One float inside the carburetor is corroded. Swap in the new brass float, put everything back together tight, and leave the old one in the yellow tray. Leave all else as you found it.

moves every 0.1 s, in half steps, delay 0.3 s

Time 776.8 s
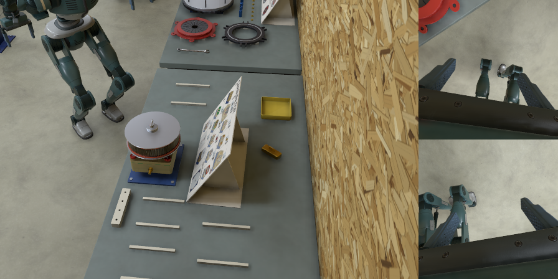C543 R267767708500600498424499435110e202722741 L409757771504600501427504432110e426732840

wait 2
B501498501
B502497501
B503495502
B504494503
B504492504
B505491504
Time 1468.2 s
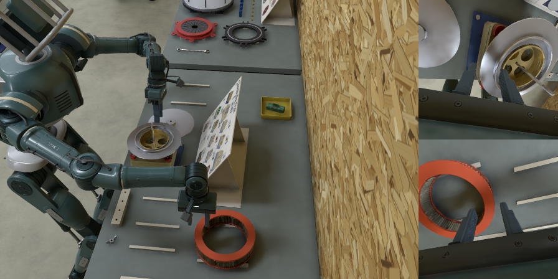C543 R489775447498600499401499515041e414719451 L452766556499597475490475404041e429734643

L515514577518500500503
L515528577520500500500
L515542575520500498500
L514548567518500498500
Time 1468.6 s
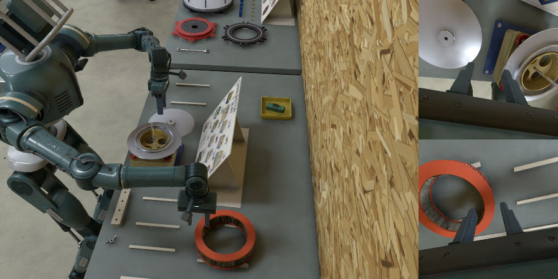C543 R489775447498600499401499515041e414719451 L455766572501599487490487401053e425730651

L512548555516500498500
L509542539510500499500
L505538524506500499505
L504534514
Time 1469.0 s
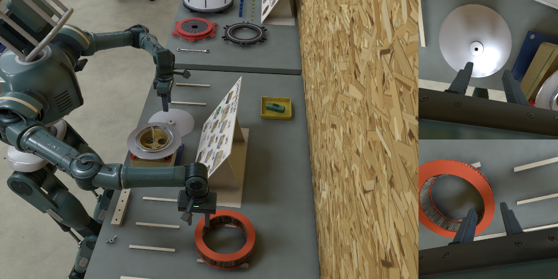C543 R489775447498600499401499515041e414719451 L457775586502600499490499400053e421731656

L501532506
L500530502500500500497
L498530502
L500528502e496502502
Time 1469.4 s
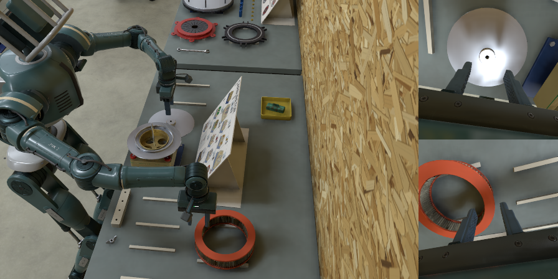C543 R489775447498600499401499515041e414719451 L458784591502600503490503401058e418733658

L500524502
L500514502
L498510500
hold
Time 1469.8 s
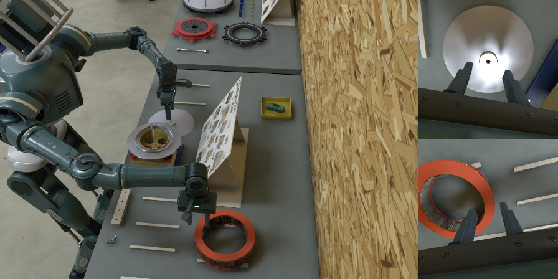C543 R489775447498600499401499515041e414719451 L458790592502600503490504401055e417735659

hold
hold
R500502500
R500506500
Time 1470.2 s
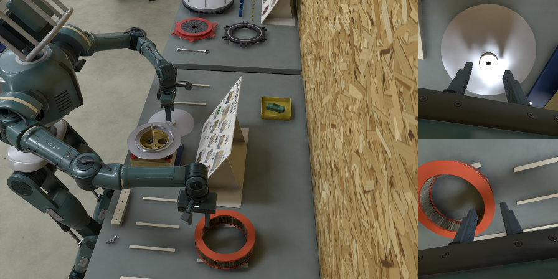C543 R489775447498600499401498515041e414719451 L458792592502600503490503401055e417735659

R498514500
R498522500
R498526500
R500528500
R500528500
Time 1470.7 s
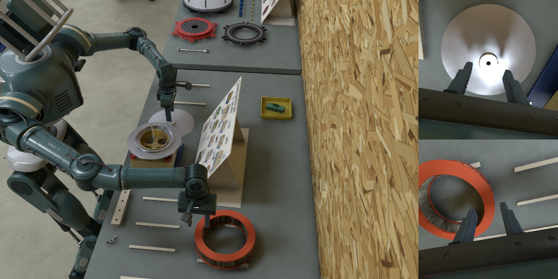C543 R489777447498600499401499515041e414720450 L458792592502600503490503401055e417735659

R500528502
R500526500
R500524500
R500524500
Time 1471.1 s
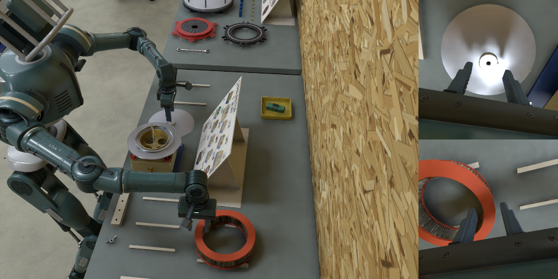C543 R489783447498600499401498515041e414722451 L458792592502600503490503401055e417735659

R500522500
R500520500
R500516500
R500510500
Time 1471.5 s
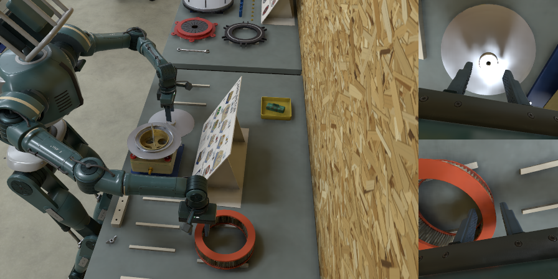C543 R489789447498600499401498515041e415725452 L458792592502600503490503401055e417735659

R500506500
R500504500
hold
hold
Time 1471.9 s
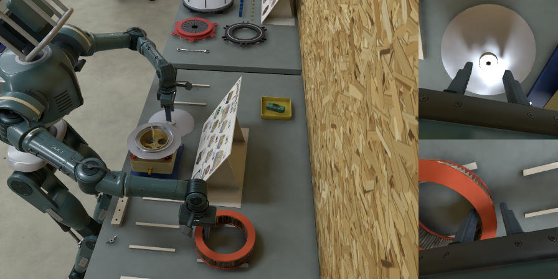C543 R489792447498600499401498515041e415727453 L458792592502600503490503401055e417735659

R500500500500500500495
hold
R500500500500500500495
hold
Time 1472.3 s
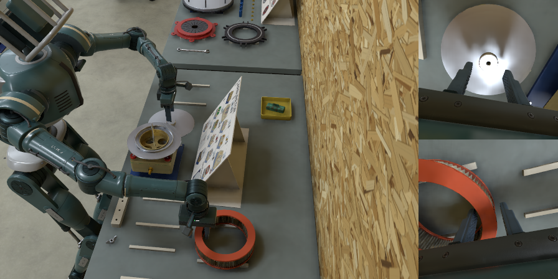C543 R489792447498600499401498515040e415727453 L458792592502600503490503401055e417735659

R500500500500500500495
hold
R500500500500500500495
hold
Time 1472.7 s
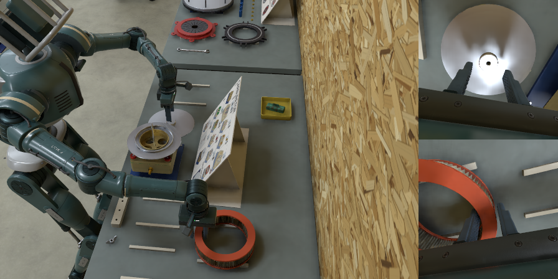C543 R489792447498600499401498515027e415727453 L458792592502600503490503401055e417735659

R500500500500500500495
hold
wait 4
R500498500
R500494500
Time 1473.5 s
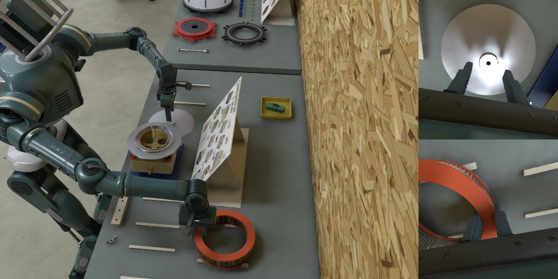C543 R489792447498600499401498515021e415727453 L458792592502600503490503401055e417735659

R500486500
R502478500
R502474500
R500470500
R500470500500500498500
R500472500
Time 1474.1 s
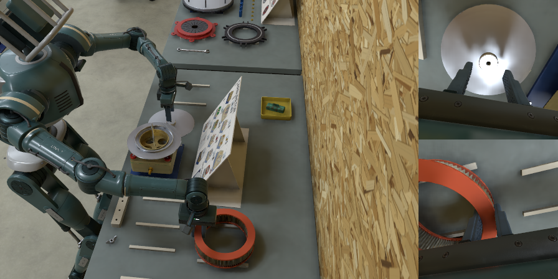C543 R489790447498600499401498515021e415726453 L458792592502600503490503401055e417735659

R496470500
R488468501
R478468505
R468468506
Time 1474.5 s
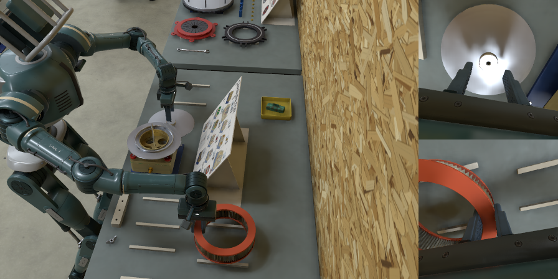C543 R489784447498600499401498515021e414723451 L458792592502600503490503401055e417735659

R459466507
R453466508
R451466508
R451464510
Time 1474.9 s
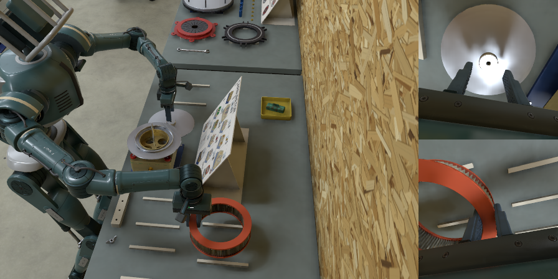C543 R484777448499600499401499515021e409721444 L458792592502600503490503401055e417735659

R451464510
R453466510
R453468510
R453466512
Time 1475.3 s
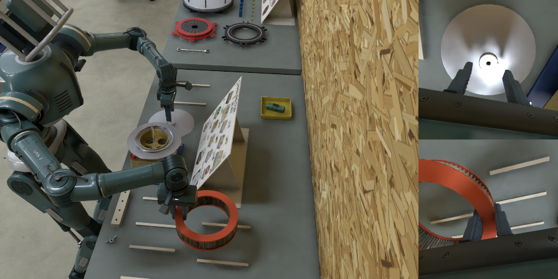C543 R473769450499600499401499515021e400718434 L458792592502600503490503401055e417735659

R451466512
R453466510
R453468512
R456470519
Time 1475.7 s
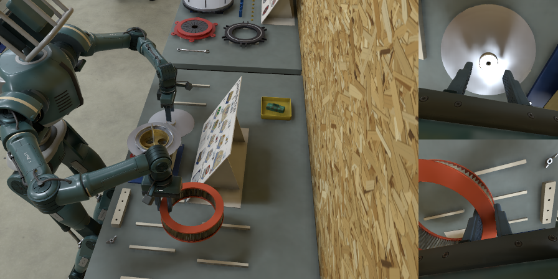C543 R463762452499600499401499515021e392716428 L458792592502600503490503401055e417735659

R459472529
R464474538
R467478544
R469480548
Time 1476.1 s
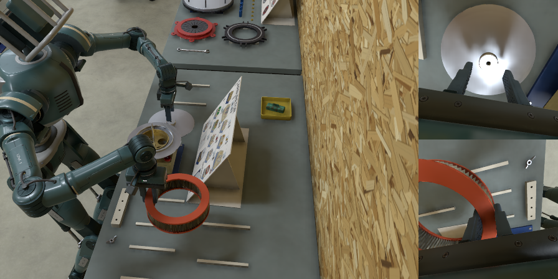C543 R452755455499600499401499515021e385714424 L458792592502600503490503401055e417735659

R470478550
R470478552
R470480552
R471480548
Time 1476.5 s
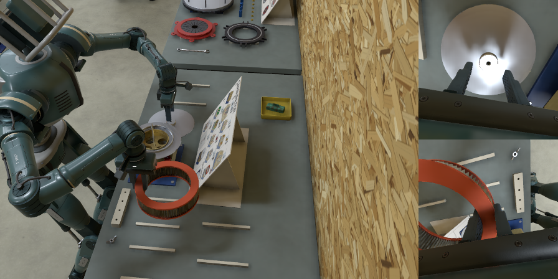C543 R444750465499600499401499515021e384713424 L458792592502600503490503401055e417735659

R471480548e513482507
R470480550e511472507 Le500500500
R470482550
R470480550
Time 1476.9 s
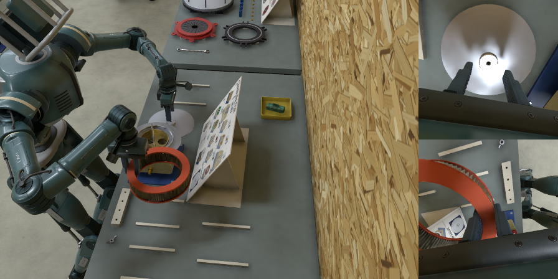C543 R438746476499600499401499515021e386712425 L458792592502600503490503401055e417735659

R474480551e522476514
R476486551e520466516
R482490552
R488492556
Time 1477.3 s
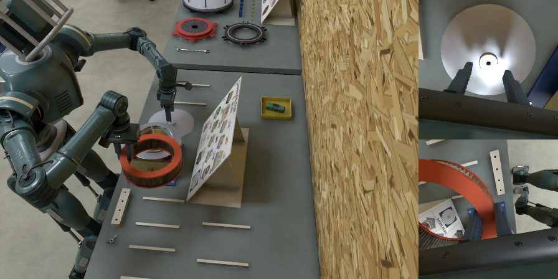C543 R431741487499600499401499515021e390707427 L458792592502600503490503401055e417735659

R495494557
R497498557e536484534
R497498557
R499498557
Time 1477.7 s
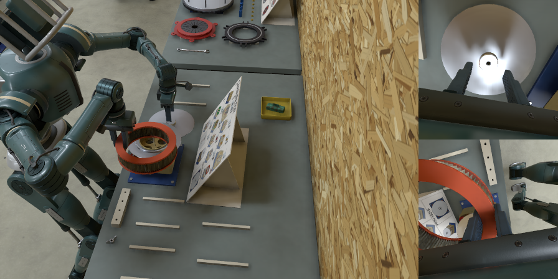C543 R427739499498600499401499515021e396702432 L458792592502600503490503401055e417735659

R499498557
R497500557
R497500557
R496500555
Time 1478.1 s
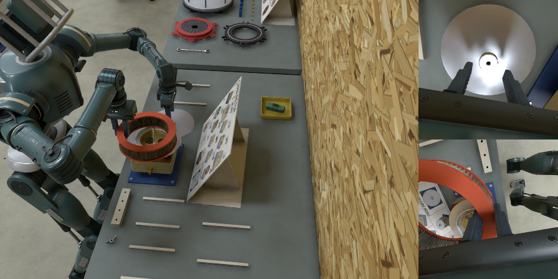C543 R426739512498600499401498515021e405699440 L458792592502600503490503401055e417736659

R496500553
R498502551
R499508546
R499512540
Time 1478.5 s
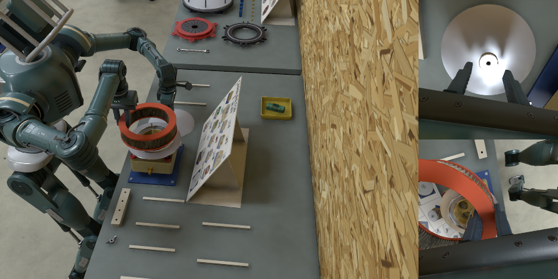C543 R425739524498600499401498515021e413697450 L458792592502600503490503401055e417736659

R500514532
R501518526
R500524518
R499528512
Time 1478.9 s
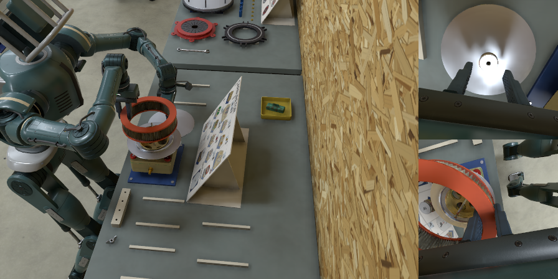C543 R425741534498600499401498515021e418696460 L458792592502600503490503401055e417736659

R500532504
R500534500
R500534500
R500534500
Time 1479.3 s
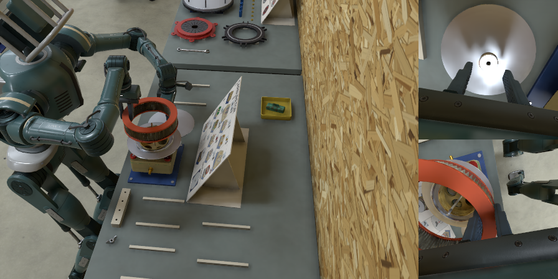C543 R425747539498600499401498515021e420700463 L458792592502600503490503401055e417736659

R500530500
R500526500e500506498
R502516500
R502508500
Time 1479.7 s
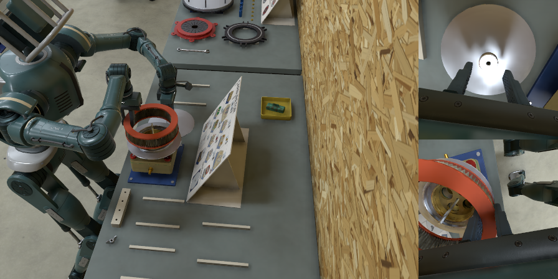C543 R425754539498600499401498514021e421703463 L458792592502600503490503401055e417736659

hold
hold
hold
R500500500
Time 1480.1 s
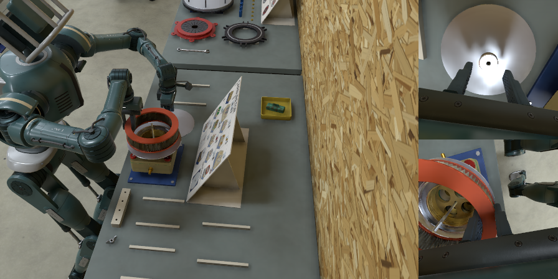C543 R425758539498600499401498515021e421704463 L458792592502600503490503401055e417736659

R502502500
R502504498
R502504498
R500506498
R500508498
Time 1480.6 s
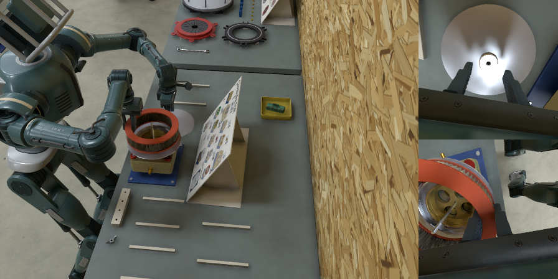C543 R425759539498600499401498515021e421705463 L458792592502600503490503401055e417736659

R502508500
R502508500
R500508500
R500508500
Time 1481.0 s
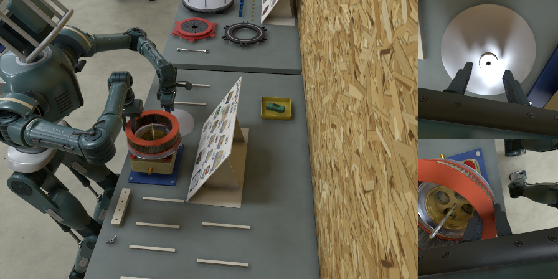C543 R425760539498600499401499515021e421706462 L458792592502600503490503401055e417736659

R500508500
R500506500
R500506500
R500506500
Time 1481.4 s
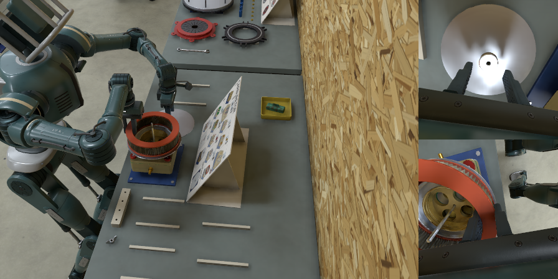C543 R425762539498600499401498515021e421707462 L458792592502600503490503401055e417736659

hold
hold
R500500500
hold
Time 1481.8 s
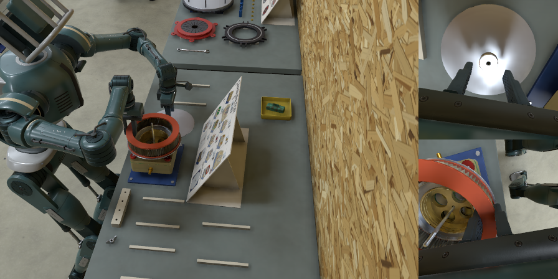C543 R425764539498600499401498515021e421708462 L458792592502600503490503401055e417736659

hold
R502500500500500500519
hold
hold
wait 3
